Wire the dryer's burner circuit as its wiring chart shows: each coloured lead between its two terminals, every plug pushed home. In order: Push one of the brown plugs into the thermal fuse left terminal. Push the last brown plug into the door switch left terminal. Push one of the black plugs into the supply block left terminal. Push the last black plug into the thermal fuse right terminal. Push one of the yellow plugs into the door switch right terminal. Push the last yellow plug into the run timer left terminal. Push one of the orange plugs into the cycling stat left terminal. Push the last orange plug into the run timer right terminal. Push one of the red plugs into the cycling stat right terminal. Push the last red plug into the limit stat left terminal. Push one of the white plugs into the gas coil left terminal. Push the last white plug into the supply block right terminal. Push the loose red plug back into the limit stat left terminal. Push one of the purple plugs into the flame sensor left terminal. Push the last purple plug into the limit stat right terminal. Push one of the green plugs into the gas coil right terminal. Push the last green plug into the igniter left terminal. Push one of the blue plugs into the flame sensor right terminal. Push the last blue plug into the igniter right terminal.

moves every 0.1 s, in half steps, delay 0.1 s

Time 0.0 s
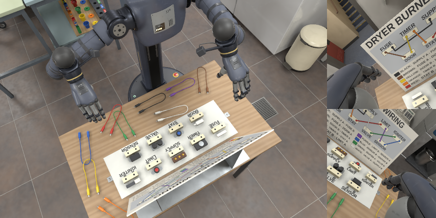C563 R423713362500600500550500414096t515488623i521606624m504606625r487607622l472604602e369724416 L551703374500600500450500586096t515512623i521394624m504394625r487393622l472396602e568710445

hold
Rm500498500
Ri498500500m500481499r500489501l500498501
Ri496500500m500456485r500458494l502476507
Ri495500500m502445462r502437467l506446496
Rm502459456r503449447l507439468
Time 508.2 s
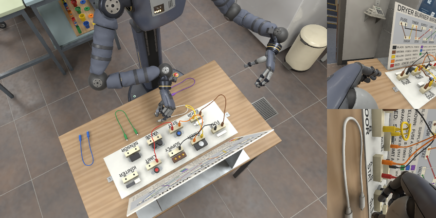C563 R484775378444562444570498428011t515528625i515565626m507543574r490540566l479539559e415737409 L594749420424559473473509596096t515512623i521394624m504394625r487393622l472396602e582744519

R504518503
R500510500
R500508500
hold
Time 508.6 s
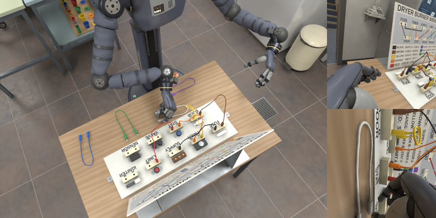C563 R484778378444562444570498428011t515528625i515565626m507543574r490540566l479539559e415738410 L593749420424559473473509596096t515512623i521394624m504394625r487393622l472396602e582744519

hold
hold
R500504500
R502510499
R502514499
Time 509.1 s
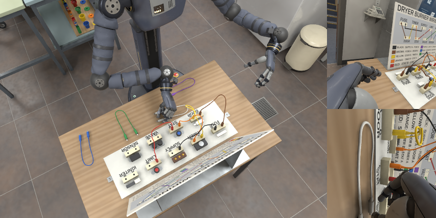C563 R484778378445562444570498428011t515528625i515565626m507543574r490540566l479539559e415739410 L593749420424559473473509596096t515512623i521394624m504394625r487393622l472396602e582744519

R502512499e505498496
R500510500
R499508498
hold
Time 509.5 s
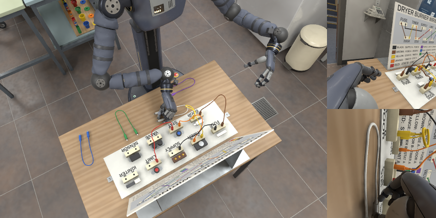C563 R485781378445562444570498428011t515528625i515565626m506543574r490540566l479539559e416739409 L593749420424559473473509596096t515512623i521394624m504394625r487393622l472396602e582744519

hold
Rt501501500
hold
Rt501506500i500494500
Ri501493500
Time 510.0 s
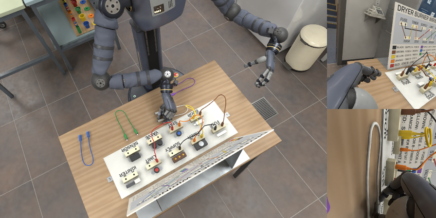C563 R485781378445562444570498428009t514529625i515564626m507543574r490540566l479539559e416739410 L593749420424559473473509596096t515512623i521394624m504394625r487393622l472396602e582744519

Rt501506500i501493500
Rt501506500i501493500
Rt501506499i501492499
Rt501504499i501494498
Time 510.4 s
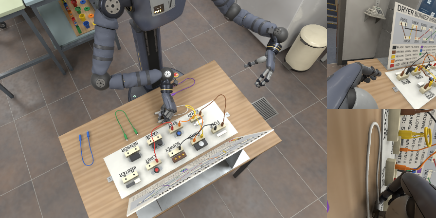C563 R485781378445562444570498428001t515534625i516558627m506543574r490540566l479539559e416739409 L594749420424559473473509596096t515512623i521394624m504394625r487393622l472396602e582744519

Rt501507498i501493497m500500498r500500498l500500498
Rt501505498i501495498m500500497r500500497
Rm500500497l500500497
Rm500500497r500500497
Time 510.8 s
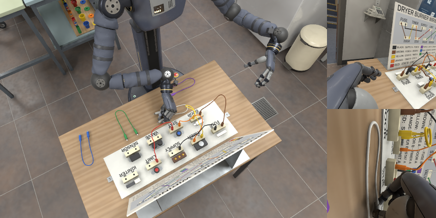C563 R485781378445562444570498428001t515534625i516557626m507543571r490540563l479539557e416739409 L593749420424559473473509596096t515512623i521394624m504394625r487393622l472396602e582744519

Rm500500497r500501498l500501498
hold
R499494498
R496488497
R494486492497496499500
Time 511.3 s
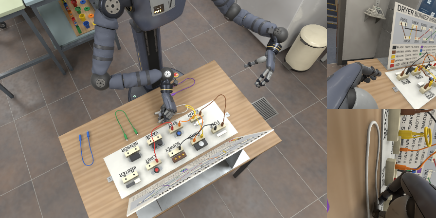C563 R484780377445562444570498428001t515534625i516557626m507544568r490541561l479540555e415738409 L593749420424559473473509596096t515512623i521394624m504394625r487393622l472396602e582744519

R494486487496490495500
R492490479492484493500
R489494472491480491500
R490500469490478489500
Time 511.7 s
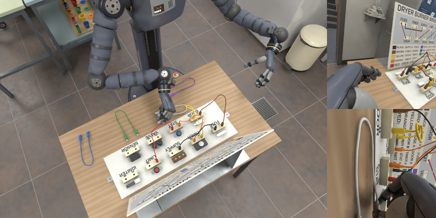C563 R483778374452561437575493435001t515534625i516557626m507544568r490541561l479540555e408734408 L593749420424559473473509596096t515512623i521394624m504394625r487393622l472396602e582744519

R492504469490480489500
R491508477492484493500
R494510487496490495500
R497508495
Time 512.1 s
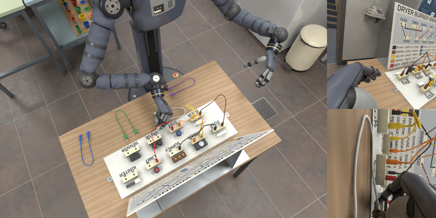C563 R482779368464560428583484446001t515534625i516557626m507544568r490541561l479540555e401730408 L593749420424559473473509596096t515512623i521394624m504394625r487393622l472396602e582744519

R501506497
R502504499
hold
hold
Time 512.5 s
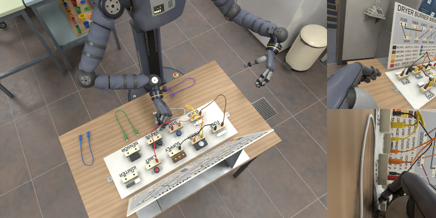C563 R482780367465560428583483447001t515534625i516557626m507544568r490541561l479540555e402730408 L593749420424559473473509596096t515512623i521394624m504394625r487393622l472396602e582744519

R499500503
R497500504
hold
hold
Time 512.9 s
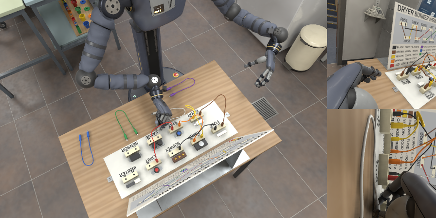C563 R482780368465560428583483447001t515534624i516557626m507544568r490541561l479540555e401730408 L593749420424559473473509596096t515512623i521394624m504394625r487393622l472396602e582744519

hold
Rt500503499i500498499
Rt501500500i500499500
Rt500498500i500502500
Rt500497500i500503500
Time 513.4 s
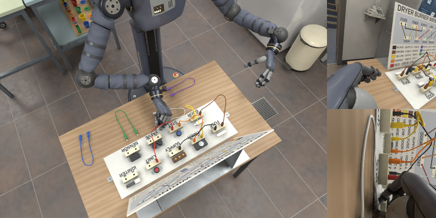C563 R482780368465560428583483447003t515533625i516558626m507544568r490541561l479540555e401730408 L593749420424559473473509596096t515512623i521394624m504394625r487393622l472396602e582744519

Rt500497500i500503500
hold
Rt500501500i499502500m500500502r500500502l500500502
Rm500499503r500499503l500499502
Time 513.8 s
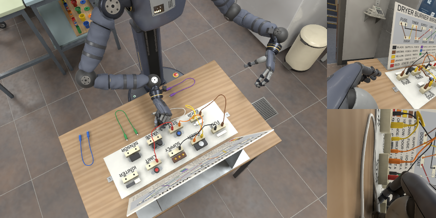C563 R482780368465560428583483447006t515531625i516561626m507544569r490541562l479540556e401730408 L593749420424559473473509596096t515512623i521394624m504394625r487393622l472396602e582744519

Rm500499503r500499503l500499503
Rm500500502r500500502l500500502
R501500502m500500502l500500502
R502500504r500500501
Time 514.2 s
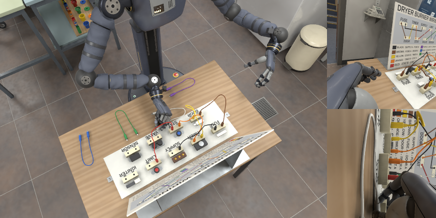C563 R482780368465560428583483447005t515532625i515562626m507543572r490541565l479539559e401730408 L593749420424559473473509596096t515512623i521394624m504394625r487393622l472396602e582744519

R502502504m500501502
R504502503
R504502503i500499500
R501500502
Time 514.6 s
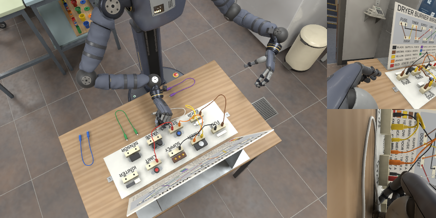C563 R483780368465560428583483447006t515532625i515562626m507544574r490540565l478539559e402731408 L593749420424559473473509596096t515512623i521394624m504394625r487393622l472396602e582744519

hold
hold
Rr500500501
hold
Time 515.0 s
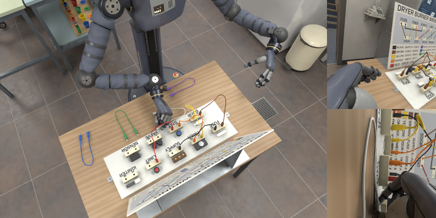C563 R482780368465560428583483447005t515532625i515561626m507544574r490540566l478539559e402731408 L593749420424559473473509596096t515512623i521394624m504394625r487393622l472396602e582744519

hold
Rt500506500i501493500
hold
Rt500506500i501492500
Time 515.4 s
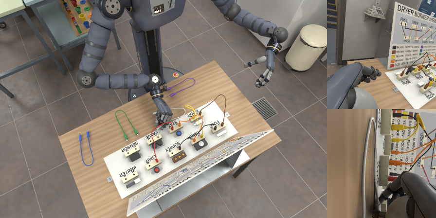C563 R482780368465560428583483447002t514534625i516559627m507544574r490540566l479539559e402731408 L593749420424559473473509596096t515512623i521394624m504394625r487393622l472396602e582744519

Rt501504498i501494497r500500499
Rt502509497i502490496m500500497r500500497l500500498
Rt502510496i502490496l501500497
Rt502512496m500500497r500500497
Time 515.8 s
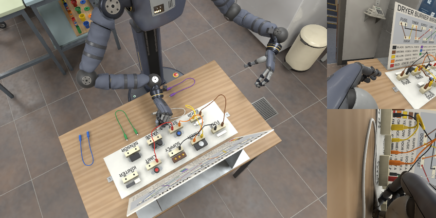C563 R482780368465560428583483447001t515534625i516557626m507544571r490540564l479539557e402731408 L593749420424559473473509596096t515512623i521394624m504394625r487393622l472396602e582744519

Rt502511497m500500497r500500497l501501497
Rm500500497r500500497
hold
Ri501490497m500500497r500500497l500500498
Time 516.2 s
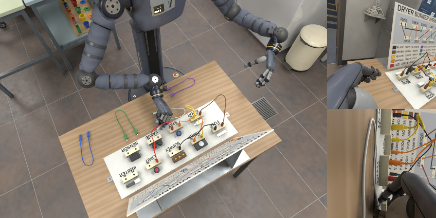C563 R482780368465560428583483447001t515535625i516557626m507544569r490540561l479540555e402731408 L593749420424559473473509596096t515512623i521394624m504394625r487393622l472396602e582744519

hold
hold
R499490503m500500497r500501498l500501498
R499480503
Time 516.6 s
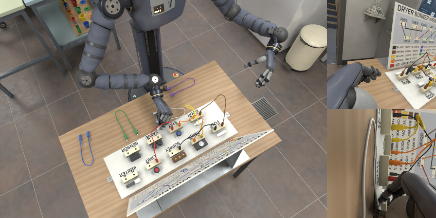C563 R482780369465560428583483447001t515535625i516557626m507544566r490540558l479540553e402731408 L593749420424559473473509596096t515512623i521394624m504394625r487393622l472396602e582744519

R499474503
R499476503m500501498r499501499l500501499
R501486502
hold
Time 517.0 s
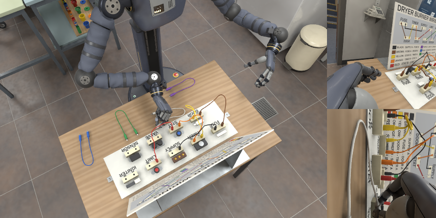C563 R482775369465560428583483447001t515535625i516557626m507545563r490542557l478542551e401730408 L593749420424559473473509596096t515512623i521394624m504394625r487393622l472396602e582744519

Rr500501499
hold
R498498501499500498500
R488490503504500494500
R479480508508502489500
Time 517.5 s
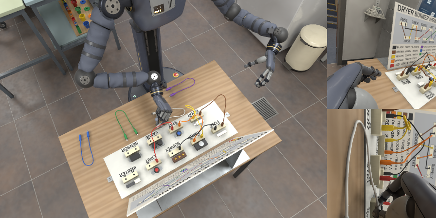C563 R482775369467561428583482446001t515535625i516557626m507545563r490542556l478542551e399729408 L594749420424559473473509596096t515512623i521394624m504394625r487393622l472396602e582744519

R470468512516502483500e456462497
R467460514521502479500
R472462507522504476500
R484470499522504476500
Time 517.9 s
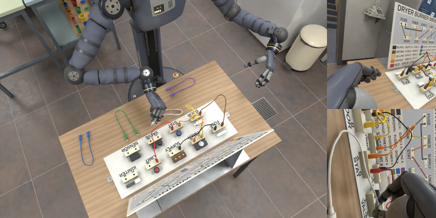C563 R476768372475574438578478442001t515535625i516557626m507545563r490542556l478542551e389720408 L593749420424559473473509596096t515512623i521394624m504394625r487393622l472396602e582744519

R489474492522504476500
R492474488523504474500
R491474491523504474500
R489474492522504476500
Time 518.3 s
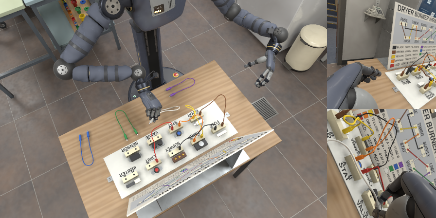C563 R474763371489587452572474436001t515535625i516557626m507545563r490542556l478542551e382711408 L593749419424559473473509596096t515512623i521394624m504394625r487393622l472396602e582744519

R489476492522502476500
R491476491523502474500
R489476492523504474500
R489476492522504476500
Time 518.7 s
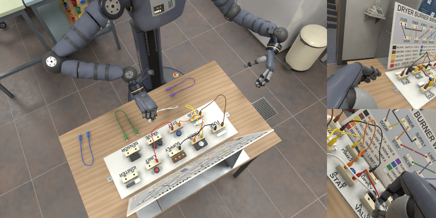C563 R473758370505594467566472430001t515535625i516557626m507545563r490542556l478542551e375701410 L593749420424559473473509596096t515512623i521394624m504394625r487393622l472396602e582744519

R495482485522504476500
R501486479523504474500
R502490477523504474500
R501492479522502476500
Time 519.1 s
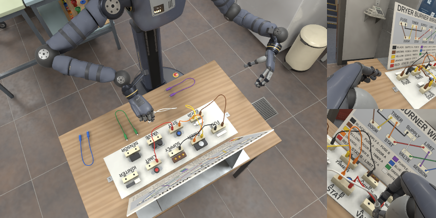C563 R473755366522596483558473423001t515535625i516557626m507545563r490542556l478542551e372695412 L593749420424559473473509596096t515512623i521394624m504394625r487393622l472396602e582744519

R501492479522502476500
R501492479521504474500
R503492479521504474500
R503492479524504475500
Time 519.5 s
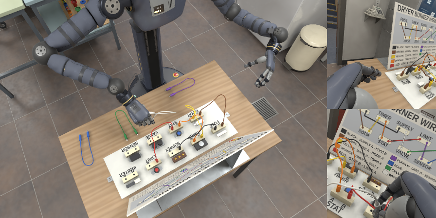C563 R474753363539592497552476418001t515535625i516557626m507545563r490542556l478542551e371692412 L593749420424559473473509596096t515512623i521394624m504394625r487393622l472396602e582744519

R504492480524504475500
R503494479521504474500
R508506474522502476500
R513518467520502477500
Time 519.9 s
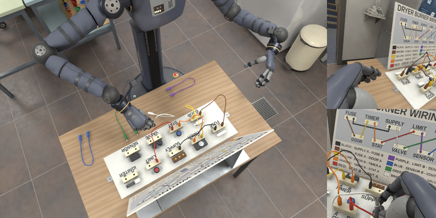C563 R476752358555583511546481413001t515535625i516557626m507545563r490542556l478542551e372692411 L593749420424559473473509596096t515512623i521394624m504394625r487393622l472396602e582744519

R514526464516502481500t503511497i501491497r500501500e526512475
R514530469511502486500
R509530478506502490500
R503534492505502496500
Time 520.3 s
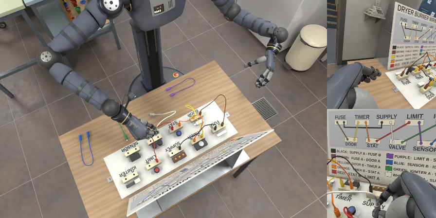C563 R479758352564575517543484411001t516535625i516557626m507545563r490543556l478542551e377696407 L594749419424559473473509596096t515512623i521394624m504394625r487393622l472396602e582744519

R497532499
R496530502
R498528501
R498524501
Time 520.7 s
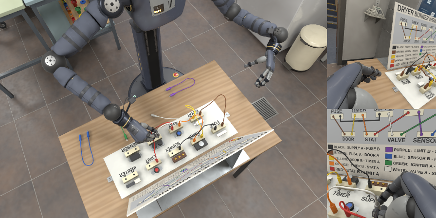C563 R479764352564575518542485411001t516535625i516557626m507545563r490543556l478542551e378701407 L593749420424559473473509596096t515512623i521394624m504394625r487393622l472396602e582744519

R498520501
R500514500t500511497i502489497
R500508500
hold
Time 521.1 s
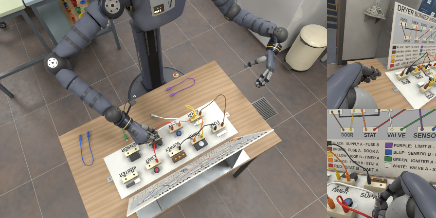C563 R479768352564575518542485411001t515535625i516557626m507545563r490543556l478542551e379704408 L593749420424559473473509596096t515512623i521394624m504394625r487393622l472396602e582744519

hold
hold
R500500500
R500502500502500499500
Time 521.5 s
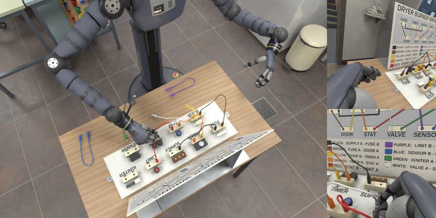C563 R479768352564575518542485411001t514535625i516556626m507545563r490543556l478542551e379704408 L593749420424559473473509596096t515512623i521394624m504394625r487393622l472396602e582744519

R501504502504500498500
R501504502505500497500
R501506502
R500504500504500498500
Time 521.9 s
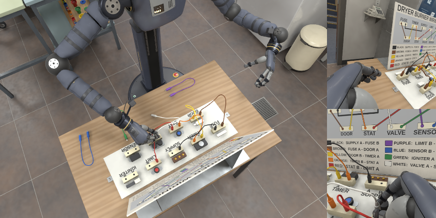C563 R479769352565573520542486410001t514535625i516556626m507545563r490543556l478542551e379706409 L593749420424559473473509596096t515512623i521394624m504394625r487393622l472396602e582744519

hold
hold
hold
R501502502
R499502503
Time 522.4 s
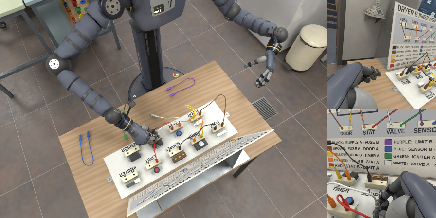C563 R479769352566573521542487410001t514535625i516556626m507545563r490543556l478542551e379707409 L593749420424559473473509596096t515512623i521394624m504394625r487393622l472396602e582744519

R499504503
R500502500
hold
hold
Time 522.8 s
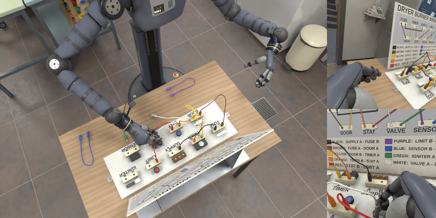C563 R479770352566573520542487410001t514535625i516556626m507545563r490543556l478542551e379707409 L593749420424559473473509596096t515512623i521394624m504394625r487393622l472396602e582744519

hold
R501504502t502516495i502484494
R501508502t503518494i503482493
R500510500
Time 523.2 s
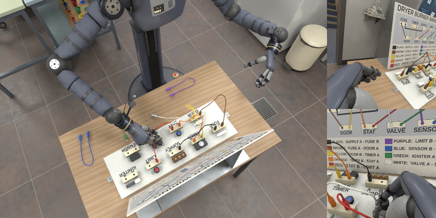C563 R479770353566573520542487410001t514535625i516556626m507545563r490543556l478542551e379708409 L593749420424559473473509596096t515512623i521394624m504394625r487393622l472396602e582744519

R498510501t502518494
R499510498
R501512497
R500514500
